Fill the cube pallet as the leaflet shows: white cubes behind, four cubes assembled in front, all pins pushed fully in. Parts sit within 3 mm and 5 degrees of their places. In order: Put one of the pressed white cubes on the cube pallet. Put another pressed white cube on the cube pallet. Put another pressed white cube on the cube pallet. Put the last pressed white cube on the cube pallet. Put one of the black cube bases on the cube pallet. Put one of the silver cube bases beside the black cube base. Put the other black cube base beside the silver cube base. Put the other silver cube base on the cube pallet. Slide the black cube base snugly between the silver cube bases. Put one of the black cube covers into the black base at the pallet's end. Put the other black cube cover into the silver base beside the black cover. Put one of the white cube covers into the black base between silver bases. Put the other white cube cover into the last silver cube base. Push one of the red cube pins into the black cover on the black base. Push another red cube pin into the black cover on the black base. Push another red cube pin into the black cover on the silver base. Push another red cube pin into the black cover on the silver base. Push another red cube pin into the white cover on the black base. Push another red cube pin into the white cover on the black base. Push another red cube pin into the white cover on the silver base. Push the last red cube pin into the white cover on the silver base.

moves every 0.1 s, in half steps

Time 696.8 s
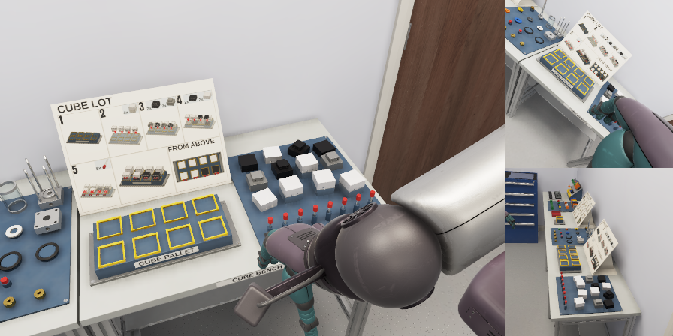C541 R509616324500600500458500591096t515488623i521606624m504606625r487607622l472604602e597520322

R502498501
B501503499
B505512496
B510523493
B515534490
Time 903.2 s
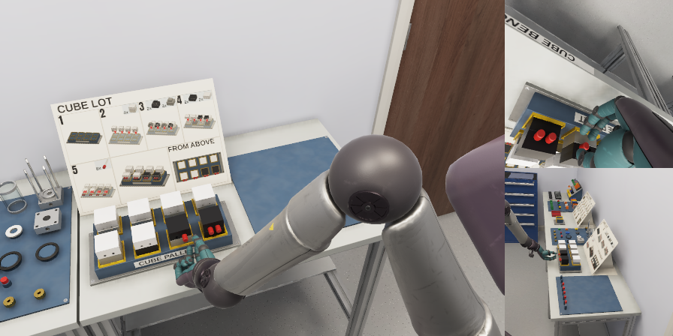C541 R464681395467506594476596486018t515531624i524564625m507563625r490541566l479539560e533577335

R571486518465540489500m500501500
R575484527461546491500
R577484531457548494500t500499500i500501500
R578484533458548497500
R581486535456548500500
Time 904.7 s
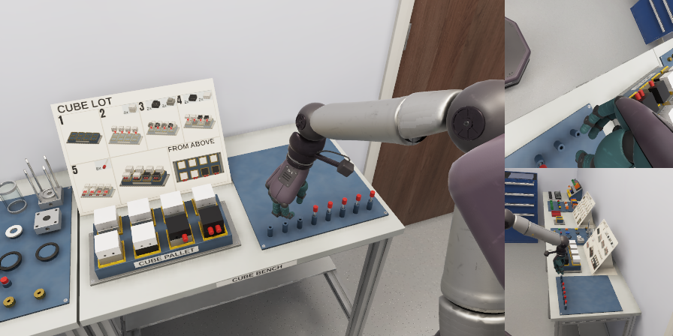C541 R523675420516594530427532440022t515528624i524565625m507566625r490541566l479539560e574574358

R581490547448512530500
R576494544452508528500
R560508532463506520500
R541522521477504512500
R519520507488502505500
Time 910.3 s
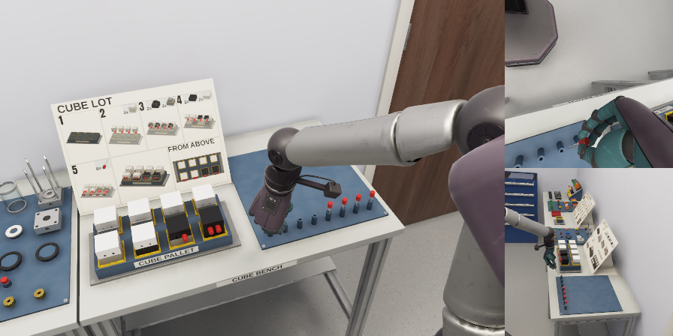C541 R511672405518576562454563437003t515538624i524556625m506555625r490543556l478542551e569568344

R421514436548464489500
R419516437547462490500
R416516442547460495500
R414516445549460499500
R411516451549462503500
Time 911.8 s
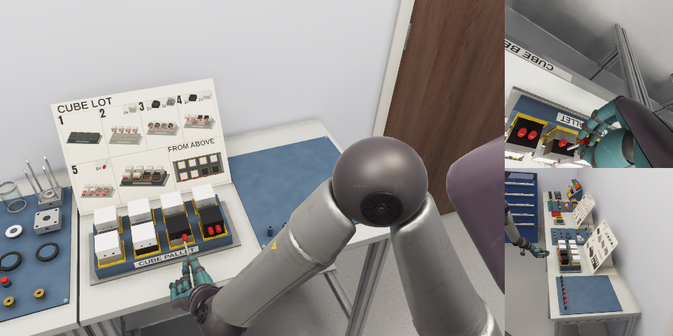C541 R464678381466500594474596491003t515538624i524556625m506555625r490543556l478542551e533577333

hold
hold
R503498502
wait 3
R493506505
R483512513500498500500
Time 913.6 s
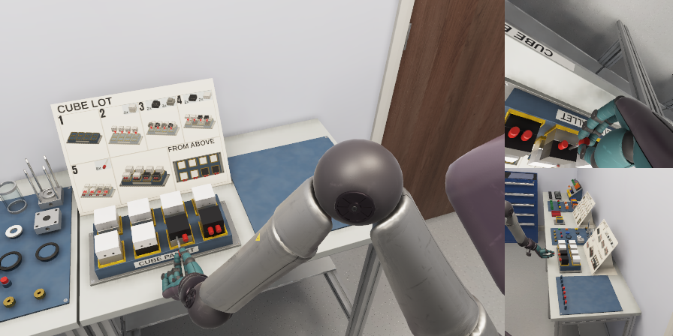C541 R458682389466501594475596490003t515538624i524556625m506555625r490543556l478542551e529580337

hold
hold
hold
R497498512
R491498527
R489498540
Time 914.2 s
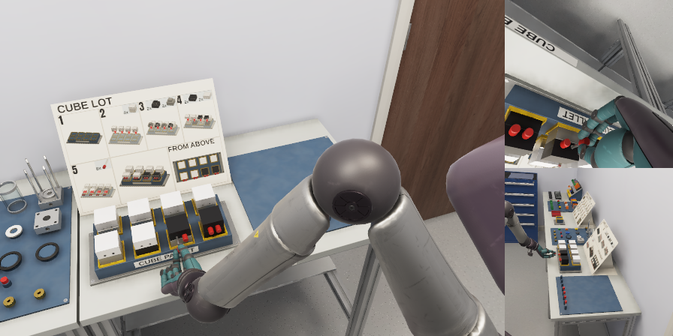C541 R457682391466501594475596490003t515538624i524556625m506555625r490543556l478542551e529581338

R489498540
R490498533
R492498526t499509497i499494498m500496498
R496498514t500503499i500498499m500498499
Rt500499500i500501500m500501500
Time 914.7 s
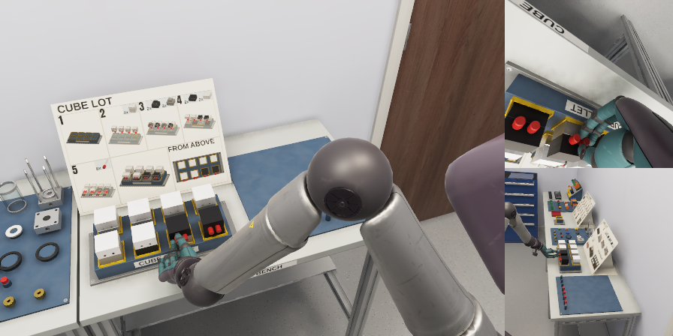C541 R454682399466501594475596490004t515537624i524556625m506555625r490543556l478542551e528583341

R502498501t500497500i500503500m500503500
Rt500495500i500505500m500505500
Rt500494500i500506500m500507500r500500503l501498503
Ri500507500r500499504l500499503
Rt500496500i499505500r500498507l501498505
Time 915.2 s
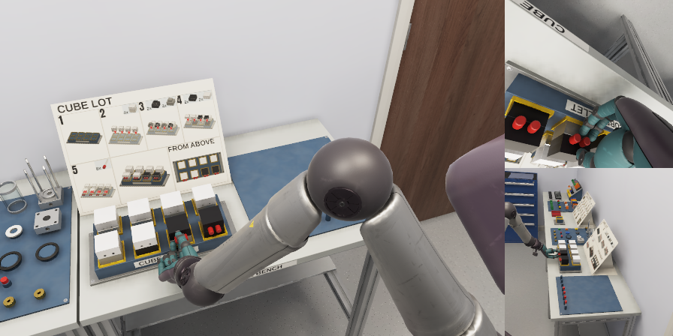C541 R454682399466501594475596490018t515530624i524563625m506563625r490542559l478541554e528583341

Rt500499500i499504500r500499504l500499503
Rt500501500r500500504
Rr500500502l500500502
Ri500500501r500500502
Ri501499501r500500502
Rl501500502
R504498498i501499500r500499501
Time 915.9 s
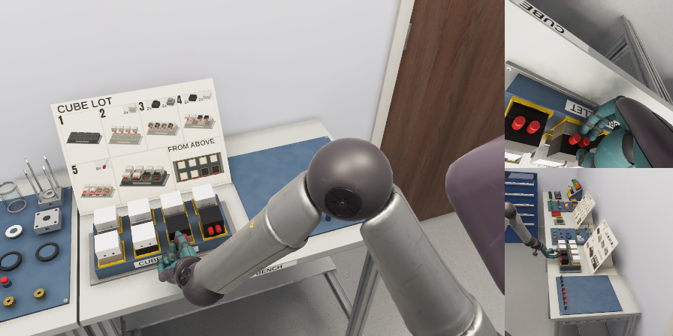C541 R454682399466501594475596489019t515531624i524565626m506564625r490541566l478540559e528583341

R508498486i500498500
R511498474
R513492473
R517488482502504501500
R519482495502506501500
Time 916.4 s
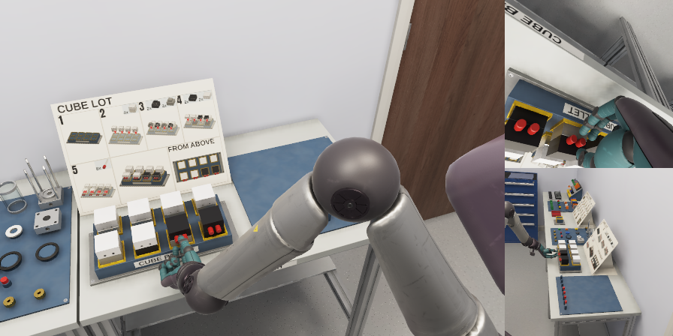C541 R456681395466501594474596490018t515531624i524563626m506564625r490540566l479540559e529581339

R517480503502506501500
R511484509
R506490510
R502496508500502500500
hold
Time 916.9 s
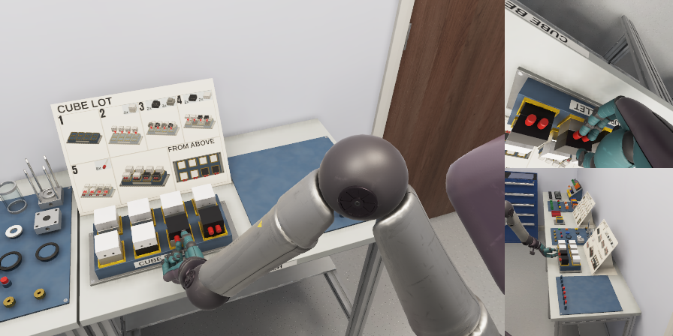C541 R458678396469500595474596491017t515531624i524563626m506564625r490540566l479540559e531580338

hold
hold
R508498482
R518498464
R534496462494504499500
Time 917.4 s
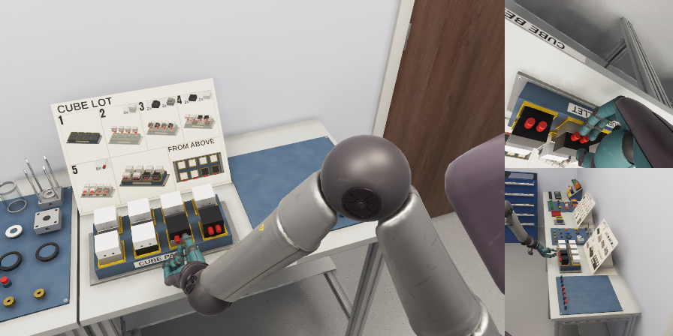C541 R459678394469500595474596491018t515531624i524563626m506564625r490540566l479540559e531579337

R549492480484508495500t500499500
R571490509473518491500
R590488529463526488500i500501499
R601486540456532488500
R606486545450534490500i500501500m500501500
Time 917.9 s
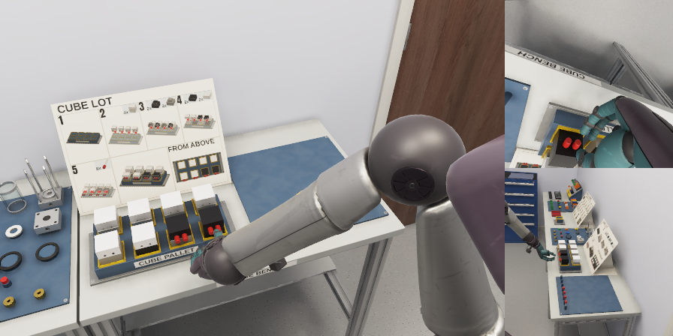C541 R479677396487526596478593471019t515530624i524564625m506564625r490540566l479540559e544572337

R607486550448536493500
R606486552449538496500t500499500i500501500
R604486551451538501500
R602486552450538506500i500501500m500501500
R601486554450538510500
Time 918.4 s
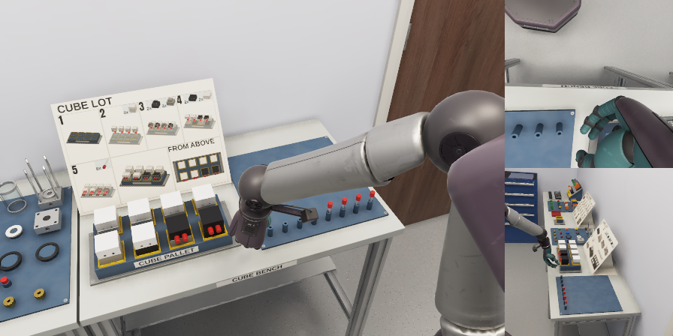C541 R503676407513561578466577445021t514529624i524565625m506565625r490540566l479540559e560569344

R600488555450536515500
R598488554451536518500
R593488554451534520500t501499500i500501500
R592490553452532523500
R590490552451530525500
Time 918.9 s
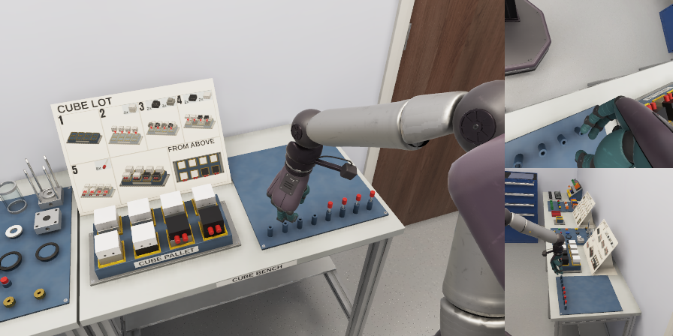C541 R525674419518588544440545434023t515528624i524566625m506565625r490540566l479540559e574572354

R590492552450528527500
R587492553452526528500m500501500
R584494551453524526500
R578498545455522525500
R560512532467516518500
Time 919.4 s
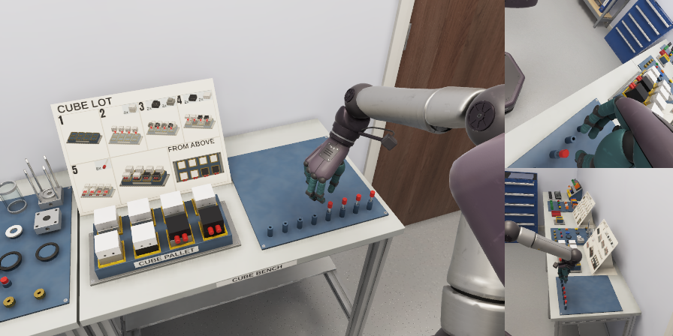C541 R543674429503600506422506438023t515528624i524566625m506566625r490540566l479540559e587582369

R539524520480508511500
R518520508491504504500
hold
R503502499
hold
hold
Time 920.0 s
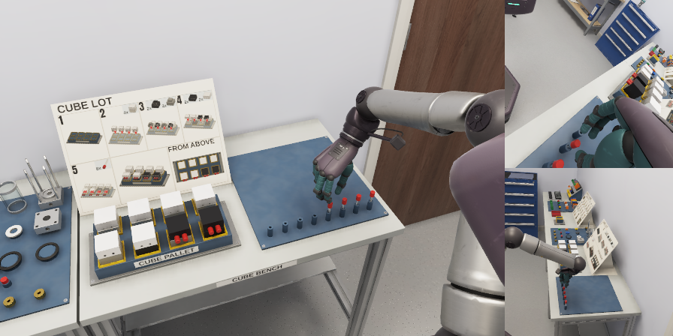C541 R546677430499600500420500440023t515528624i524566625m506566625r490540566l479540559e591588375

hold
hold
hold
R499498497
R498498496
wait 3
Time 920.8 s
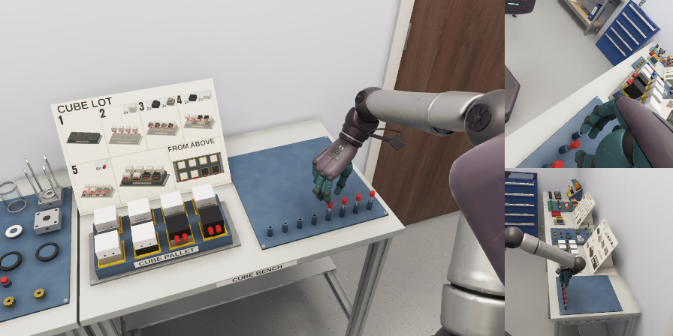C541 R546677430500600500420500440023t515528624i524566625m506566625r490540566l479540559e590587374

R502514497500498500500
R500528496
R500538496500498500500
R501534498
R501522498
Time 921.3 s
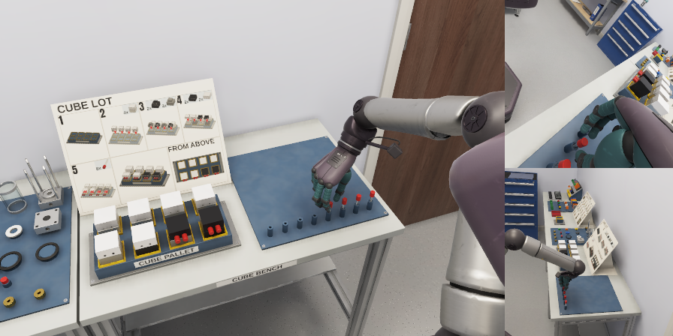C541 R546683430500600500421500439023t515528624i524566625m506566625r490540566l479540559e591590377

R501508498
hold
Rt500504500i500495500m500495500
hold
Ri500495500m500495500
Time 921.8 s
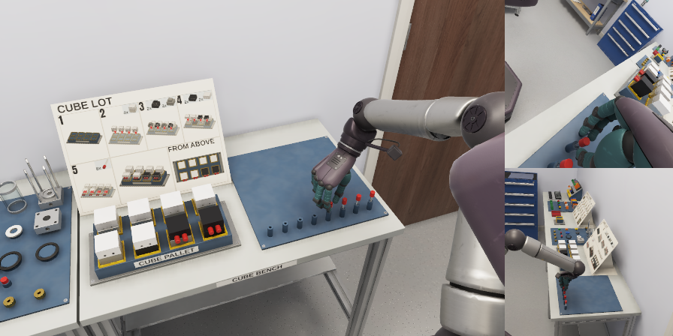C541 R546684430500600500421500439016t515531624i524562625m506562625r490540566l479540559e591590377

Rt500503500i500495500m500495500
Rt500503500i500495500m500495500
Rt499503500i500495500m500495500
Rt499503500i500495500m500495500
Rt500504500i500495500m500495500
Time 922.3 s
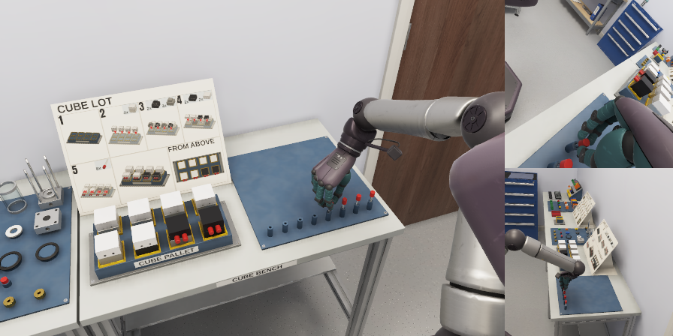C541 R546684430500600500421500439007t515534624i524556626m506556626r490540566l479540559e591590377

Rt500501499i499499499m500499499
Rt501507498i499497498m499497498r500500499l500500499
Rt501512496i498495498m499495497r500500497l500500497
Rt501514496i499493498m500494497
Rt501508497i499495498m500495498r500500497l501501497
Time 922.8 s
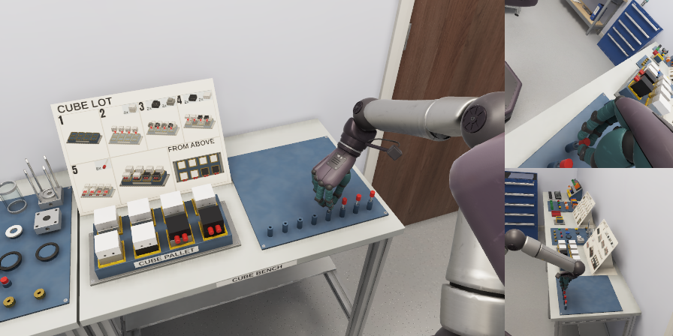C541 R546684430500600500421500439003t515537624i524554626m506555625r490540563l478540557e591590377

Rr500500497
Rl501501498
Rr500500497l500500498
hold
Rm500496498r500501497l500500498
R501494498
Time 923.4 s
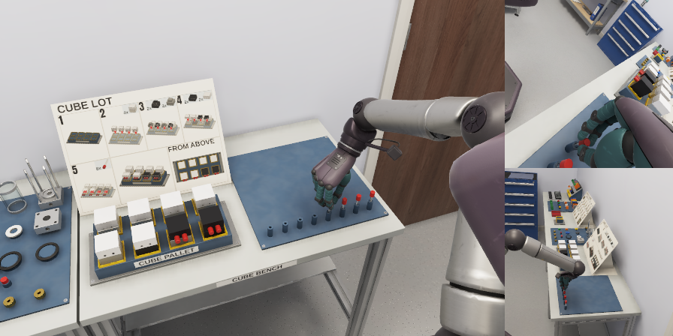C541 R546684430500600500421500439003t515536623i524554625m506554625r490540559l478541553e591590377

R501472498
R499446497t500509498r500501499l500501499
R494428494
R486426488504500498500
R465448473515498490500r500501499l500500499
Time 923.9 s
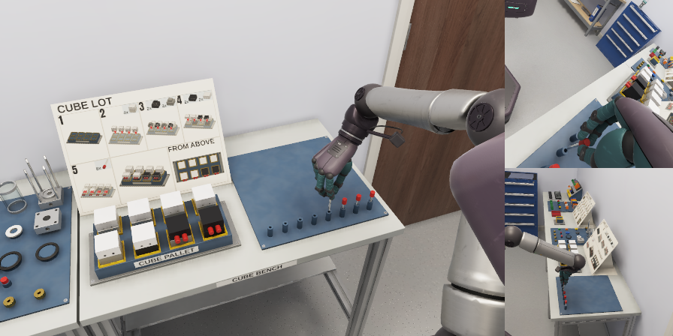C541 R545673429500600501421500439003t515536624i524554625m506555625r490541557l478542552e590586372

R440476456529496482500
R416498438543494474500
R400510429550492469500
R393516422553488468500t501511496i499495498m500495497r499501499
R389518420553486468500t501512496i498494498m499494497
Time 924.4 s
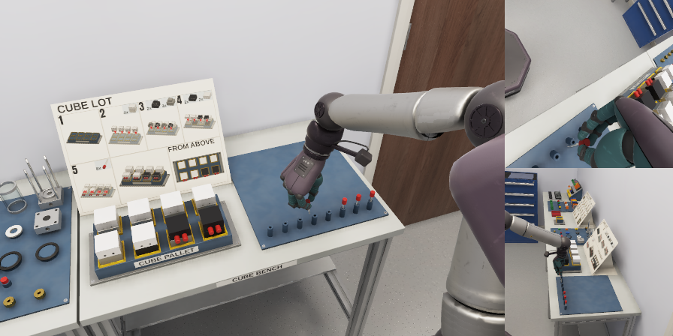C541 R527672417519593532428535440003t515536624i524554625m506555625r490542556l478541551e577573355

R385520419553482468500
R382520420553478468500i498493498m499493497
R379522421551472472500
R379522421550468473500
R378522423550464478500
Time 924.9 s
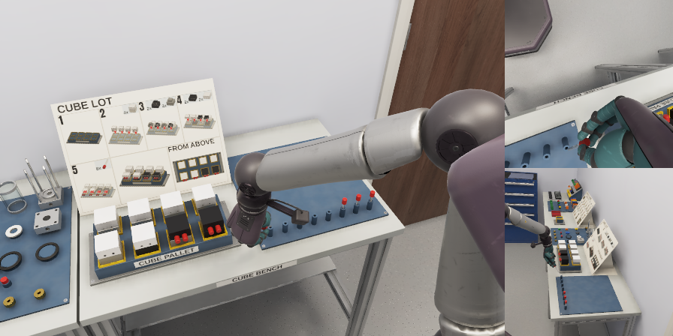C541 R500676401529566569451573452002t515537624i524554625m505554625r489543556l478542551e558570345

R377522424547460483500
R377524429546456488500
R380524433546454492500
R381524438545452498500
R383522442543450502500
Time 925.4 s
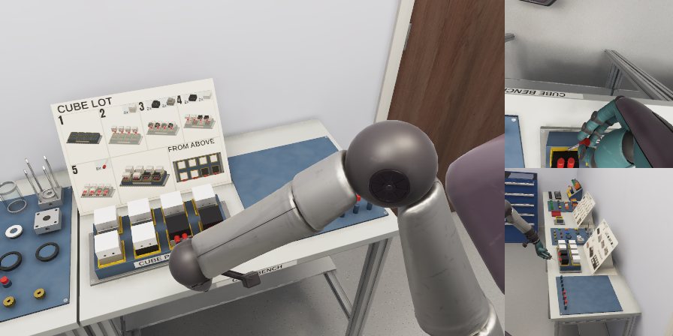C541 R471680387506533594473591470002t515537624i524554625m505554625r489543556l478542551e536577338

R388522447543450506500
R393522450543452509500
R409520457536460509500
R431514467527470509500e449536477
R463508483518482506500
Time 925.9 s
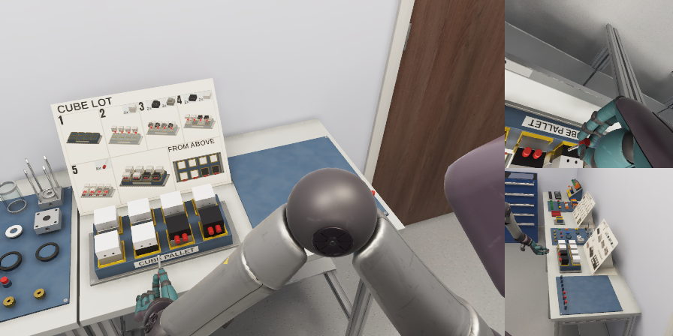C541 R448684376474506597475596487002t515537624i524554625m505554625r489543556l478542551e520585329

R487502495t500512496
R498500499t499507497i499495498m501496498
hold
hold
Rt500509498i499497499
